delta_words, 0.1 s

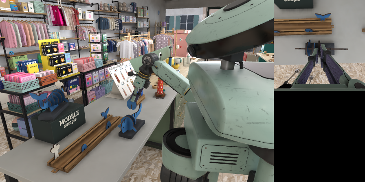R -21 381 969, -36 92 17, 42 0 91, 5. Base. Camera 586, 0 33 94, 100 1 0

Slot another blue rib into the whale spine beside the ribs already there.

R down 11 tipaway 0 close 5
